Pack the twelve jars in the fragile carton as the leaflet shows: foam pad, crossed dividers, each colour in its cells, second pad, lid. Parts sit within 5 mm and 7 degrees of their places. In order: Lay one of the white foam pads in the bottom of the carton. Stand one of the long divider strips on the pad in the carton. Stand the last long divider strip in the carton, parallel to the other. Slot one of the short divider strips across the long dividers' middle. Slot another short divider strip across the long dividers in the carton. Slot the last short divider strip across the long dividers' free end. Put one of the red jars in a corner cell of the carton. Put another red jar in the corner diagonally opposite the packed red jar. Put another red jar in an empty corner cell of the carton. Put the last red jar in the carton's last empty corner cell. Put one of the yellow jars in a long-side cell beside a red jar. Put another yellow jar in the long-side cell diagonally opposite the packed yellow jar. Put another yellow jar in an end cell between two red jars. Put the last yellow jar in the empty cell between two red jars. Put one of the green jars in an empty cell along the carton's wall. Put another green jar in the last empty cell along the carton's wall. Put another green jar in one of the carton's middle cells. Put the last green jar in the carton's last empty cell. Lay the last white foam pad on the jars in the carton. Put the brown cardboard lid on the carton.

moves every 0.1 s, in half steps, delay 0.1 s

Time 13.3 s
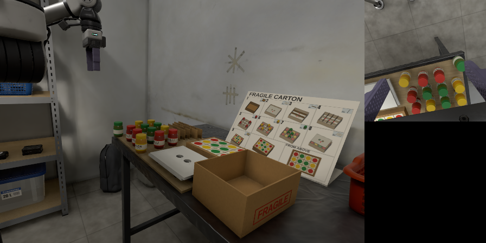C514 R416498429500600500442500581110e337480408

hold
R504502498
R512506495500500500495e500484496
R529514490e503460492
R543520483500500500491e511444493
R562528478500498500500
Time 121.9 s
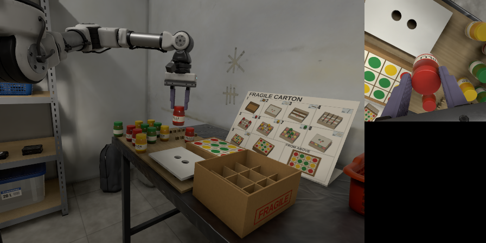C514 R500529419499600500402499519040e410467439

R585500434
R583500433
R583498433
R583498435
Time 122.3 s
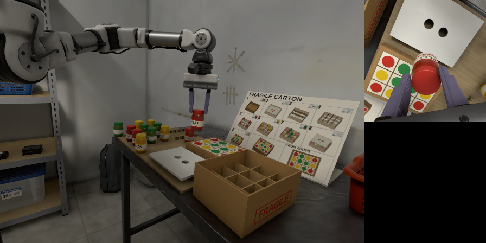C514 R517529406499600500402499519040e429467436

R585498436
R583500435
R581498433
R577498435
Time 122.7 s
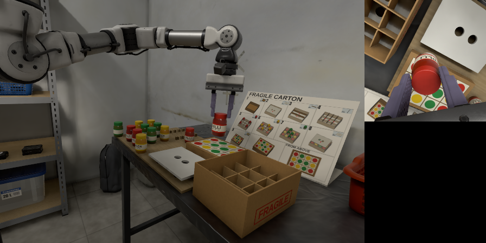C514 R534529393499600500402499519040e448468429

R574500437
R566502446
R555502456
R536506470
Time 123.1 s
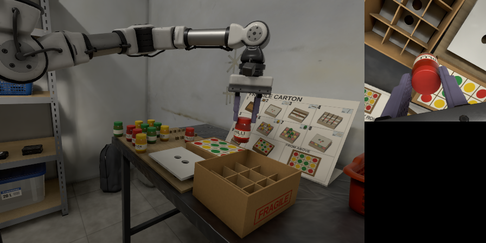C514 R548530381499600500402499519040e464470419

R521512483
R511518493
R506522494
R504524496
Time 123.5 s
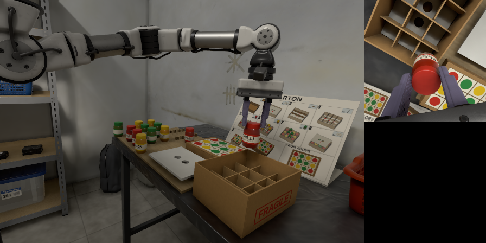C514 R552533378499600500402500519040e470472414

R502526498
R500528500
R498528500
R500528500
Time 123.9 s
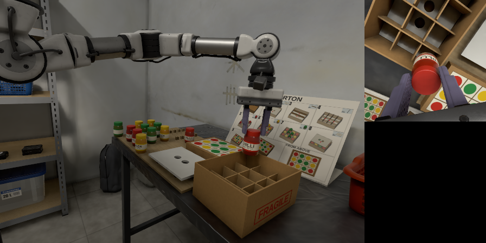C514 R553538378500600500402500519040e470475414

R500526500
R500522500
R500518500
R500510500
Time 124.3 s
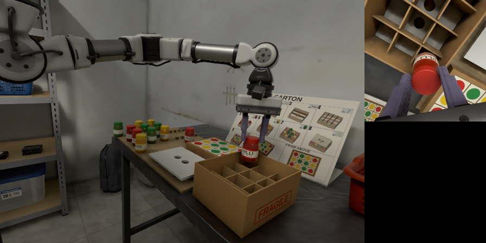C514 R553543378500600500402500519040e471477415

R500504500
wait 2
R500500502
R500502504
R502504506
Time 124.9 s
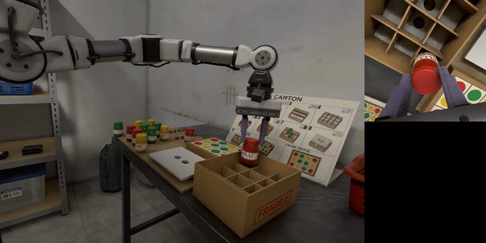C514 R553545378500600500402500519040e471478415

R502506504
R502508502
R502512500
R502514500
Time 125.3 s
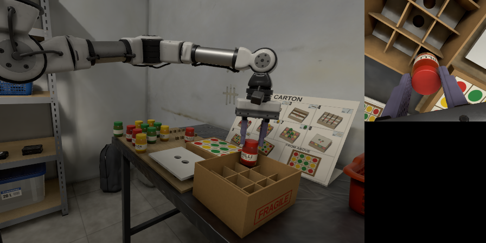C514 R553546379499600500402500519040e471479415

R500518500
R498518500
R498518500
R500516502
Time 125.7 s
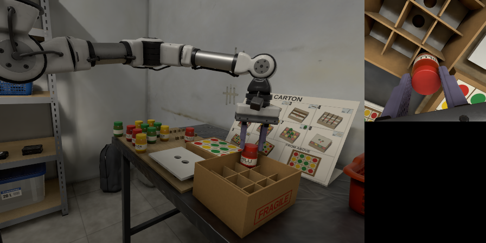C514 R553550379500600500402500519040e471481415

R500514502
R500510502
R498506500
hold
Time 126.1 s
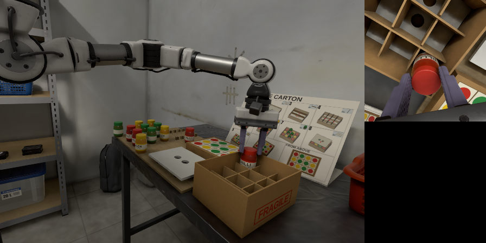C514 R553553379500600500402500519040e471482416

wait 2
R502500498
hold
R502502498
R500504498
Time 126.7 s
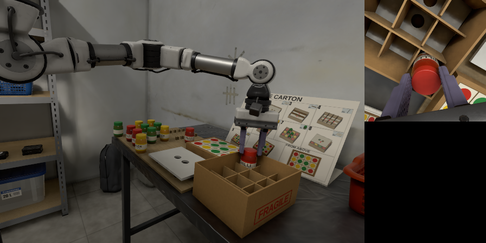C514 R553553379500600500402500519040e471482415

R500506500
R500506500
R500506500
R500506500
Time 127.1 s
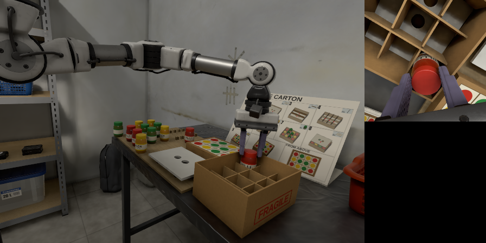C514 R553554379500600500402500519040e472483415

R498508500
R498510500
R500510500
R500510500
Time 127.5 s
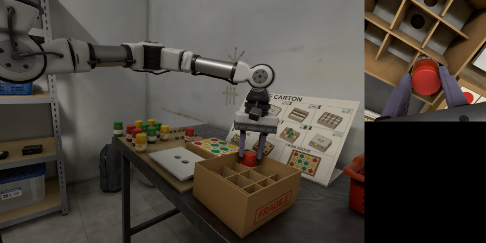C514 R553556379500600500402500519040e472484415

R500510500
R500510500
R500508500
R500504498
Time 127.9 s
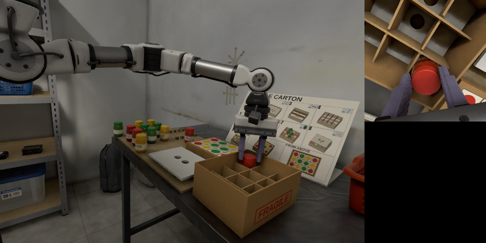C514 R553558379500600500402500519040e472485415

R500502498
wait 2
R500502500500500500514
R500502500500500500504
hold
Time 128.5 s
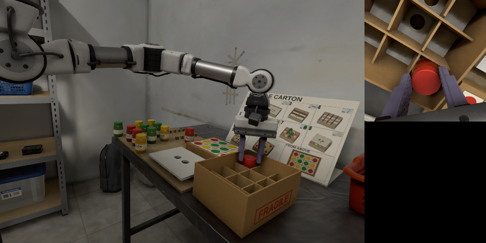C514 R553559378500600500402500519040e472485415

hold
hold
hold
hold
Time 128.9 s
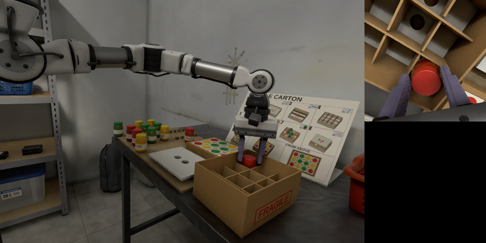C514 R553559378500600500402500519044e472485415

hold
R500496498
R500492498
R500486496
R500484498
R498478498
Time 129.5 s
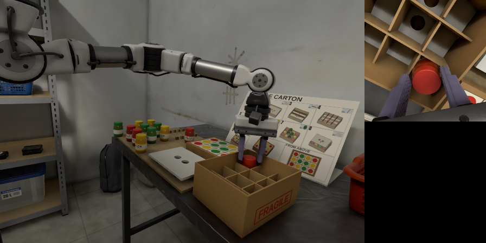C514 R553558378500600500402500519044e472485415

R498472500
R500464500
R500458500
R494452506
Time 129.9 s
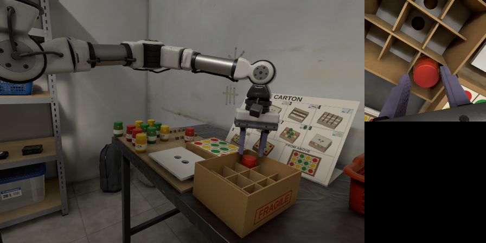C514 R553552378500600500402500519044e472482415

R481452515500502500510
R456466533
R430484549500500500500e432472551
R412498562
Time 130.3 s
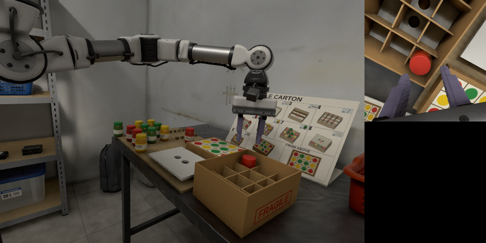C514 R549544381500600500402500520044e467477418

R405502566
R403504568
R405504568
R405502568
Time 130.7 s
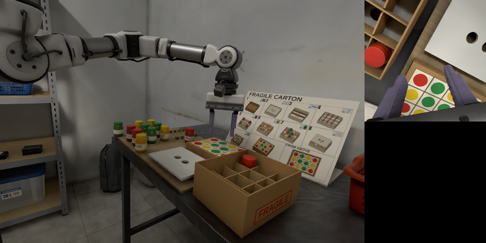C514 R531544393500600500402500520054e449473430

R405500566
R406500562
R406500560
R406500562
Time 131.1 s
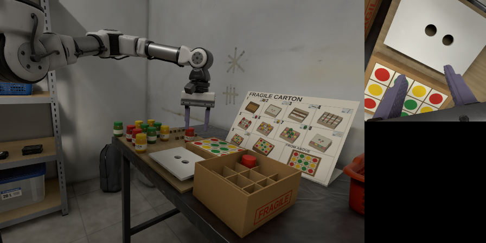C514 R512544406500600500402500520054e428471438

R407502564
R405502564
R405502564
R403502564
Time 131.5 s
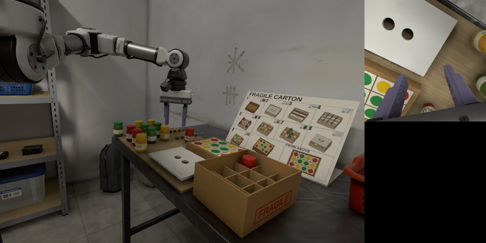C514 R493544419500600500402500520054e406471440

R403504564
R403504564
R404504562
R410504558
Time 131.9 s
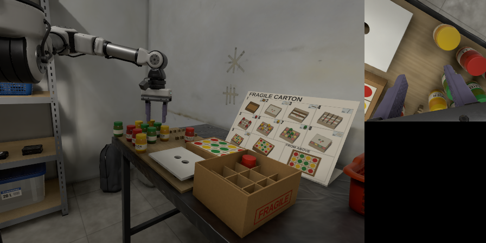C514 R473545431500600500402500520054e384472437

R420508551
R441514538
R462520525
R479528515
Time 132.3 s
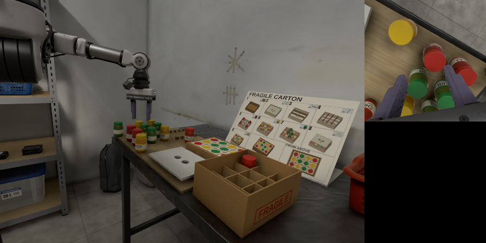C514 R457546442500600500402500520054e368473431

R487532509
R494530504
R500522502
R502512500
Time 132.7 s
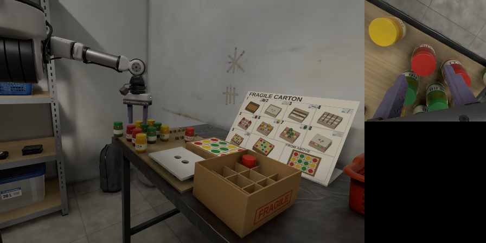C514 R454552444500600500402500520054e366476431

hold
hold
R500504500
R502508500
R502516498
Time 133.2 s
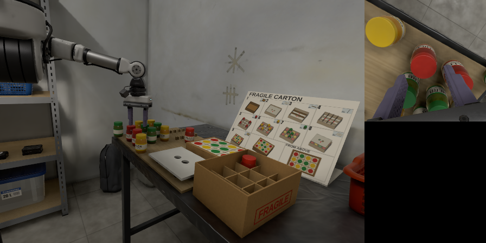C514 R454554444500600500402500520054e366477431

R502520498
R500522498
R500520500
R500514500
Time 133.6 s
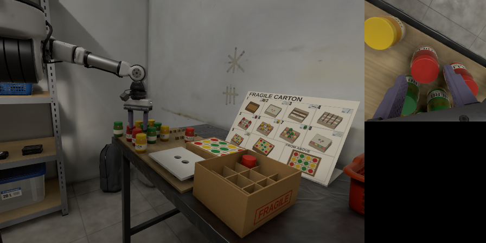C514 R454557443500600500402500520054e367479432

R500510500
hold
hold
hold
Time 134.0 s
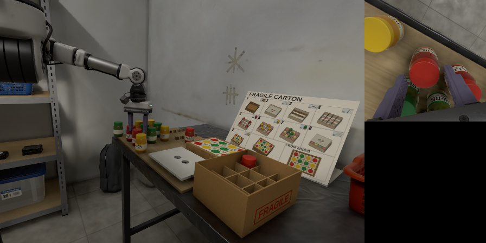C514 R454560444500600500402500520054e367480432

R500500500500500500460
R500500500500500500460
R500500500500500500460
hold
R500500500500500500460
hold
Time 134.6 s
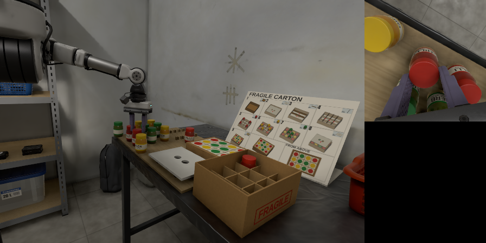C514 R454560444500600500402500520040e367480432

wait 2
R500492500
R500486502
R500478502
R500472500
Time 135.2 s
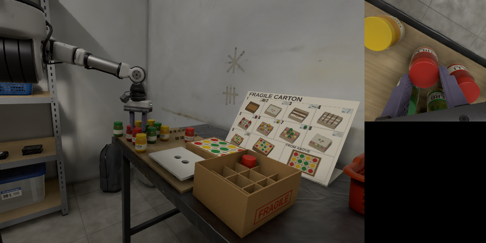C514 R454558444500600500402500520040e367479432

R502460500
R502450500
R502436502
R500426502
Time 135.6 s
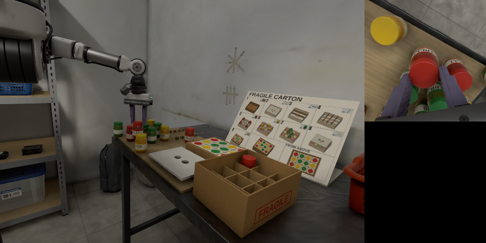C514 R455550444500600500402500520040e367476431

R500420500
R502422494
R509434485
R520448469
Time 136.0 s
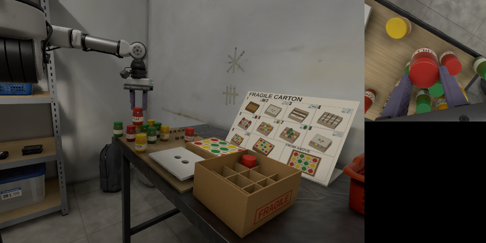C514 R455534443500600500402500520040e366468428

R538470446e527506516
R551488429
R562498418
R566500416
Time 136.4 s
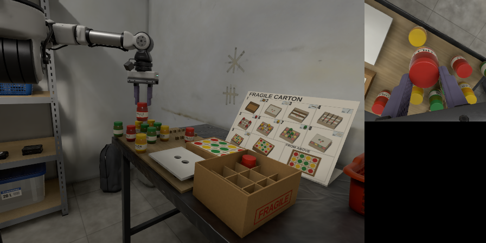C514 R463529432500600500402500520040e371467431

R566500414
R566500416e581494522
R564498414e586520528
R564498414
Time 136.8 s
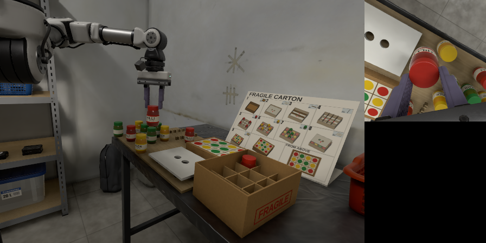C514 R476529415499600500402499520040e386464435

R566500414
R568500414
R568498412
R566498412e608510497
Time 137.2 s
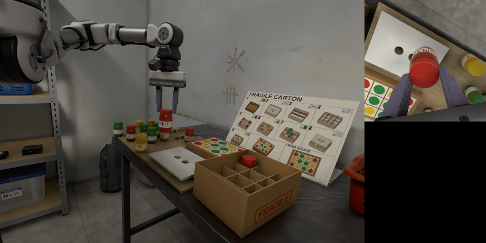C514 R490529398499600500402499520040e406465438

R562498412e611528496
R562502412
R560502414
R562502414
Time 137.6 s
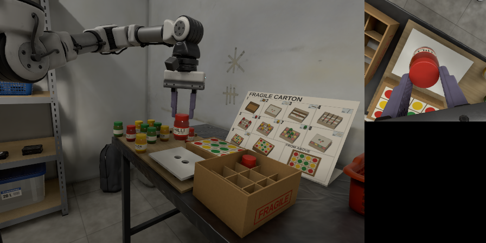C514 R503529380499600500402499520040e429468436

R564502416
R566502416
R566500416
R566498414
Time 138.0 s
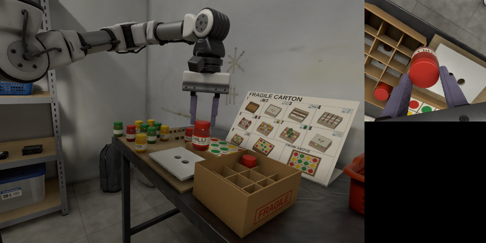C514 R516530363499600500402499520040e449466428

R564498416
R562498418
R555498426
R546500439
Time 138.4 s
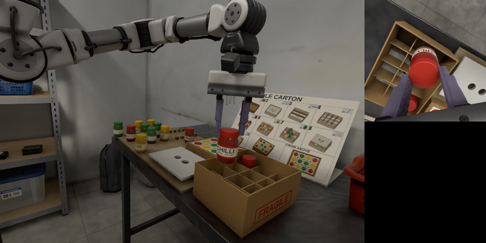C514 R528530347499600500402499520040e466467415

R531506458
R520512475
R511518487
R507520492
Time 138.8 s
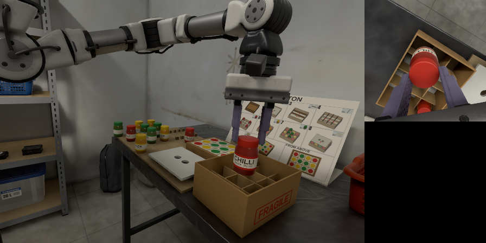C514 R535531339500600500402500520040e475468407

R504524496
R502526500
R500528502
R498528502
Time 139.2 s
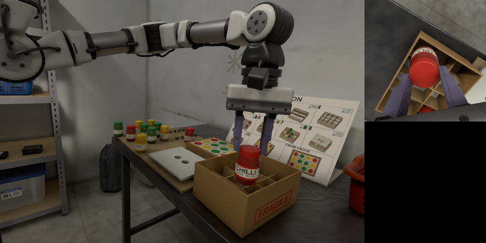C514 R535537338500600500402500520040e476471406

R498528500
R498526500
R500524500
R502518500
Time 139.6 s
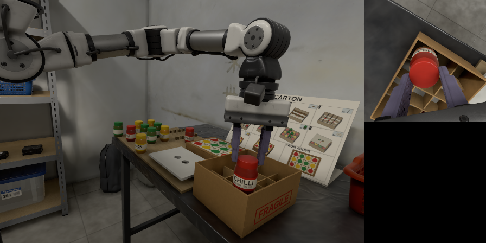C514 R535542338500600500402500520040e477473407

R502510500
hold
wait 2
R500502498
R500504498
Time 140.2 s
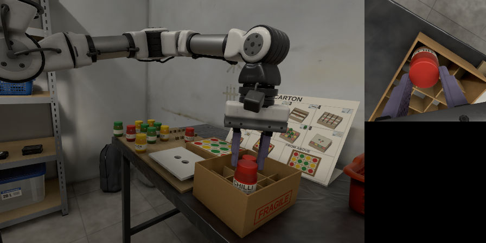C514 R535544338500600500402500520040e477475407

R500508498
R500512500
R500516500
R500516498
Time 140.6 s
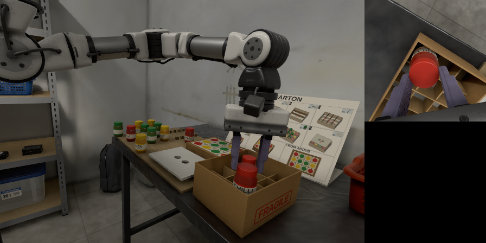C514 R535546338500600500402500520040e478475407

R498516498
R498518498
R500518500
R500518500
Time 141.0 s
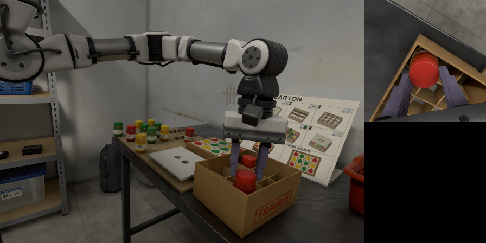C514 R535550338500600500402500520040e478477407

R502512500
R500508500
hold
hold
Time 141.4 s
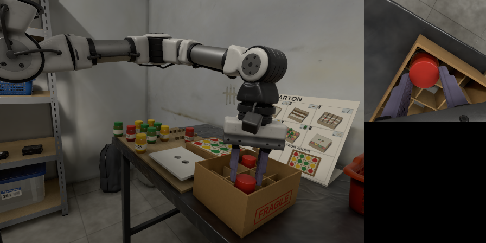C514 R535553338500600500402500520040e479479406

hold
R500500500
R500502500
R500506500
R500508500
R500508500
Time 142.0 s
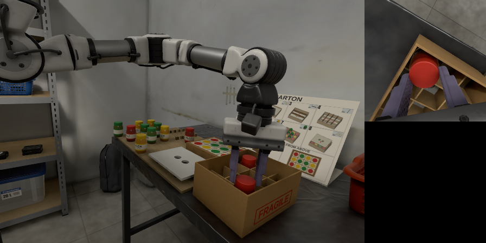C514 R535553338500600500402500520040e479479407

R500506500
R500508500
R500510500
R500512500
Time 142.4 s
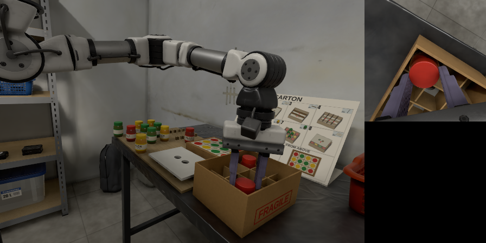C514 R535555338500600500402500520040e479480407

R500512500
R500510500
R500508500
R500506500
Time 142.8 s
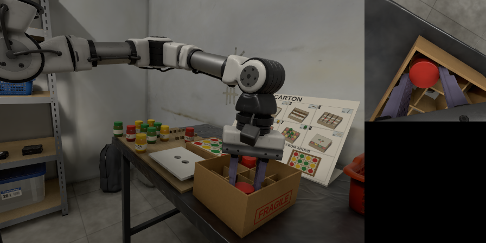C514 R535558338500600500402500520040e479481406

R498504502
R498502502
hold
hold
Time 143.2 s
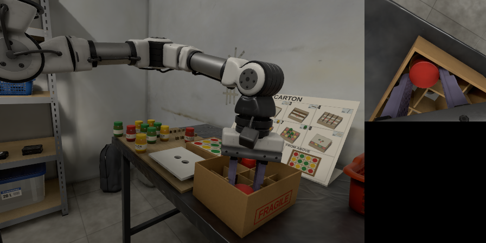C514 R535559338500600500402500520040e479482407

R500500498500500500515
R500500498500500500503
R500500500
hold
hold
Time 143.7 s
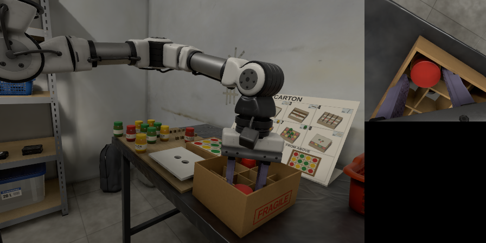C514 R535559338500600500402500520049e479482407

hold
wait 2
R502496502
R502492504
R502488504
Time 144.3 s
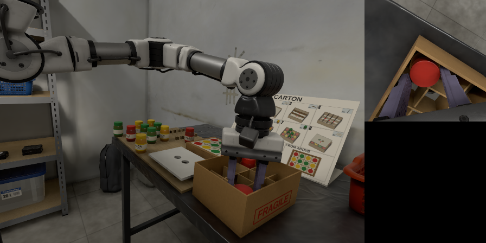C514 R535558338500600500402500520043e479482407

R502486502
R502478500
R502472500
R500466500
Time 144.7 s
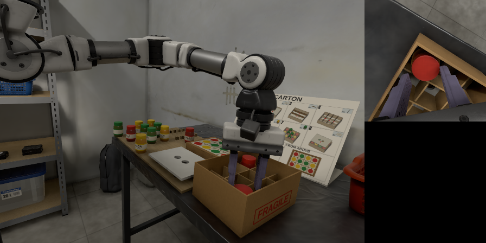C514 R536555339500600500402500520043e478480407

R498464502
R494456506500498500500
R487454515500494500500
R471464540500484500500
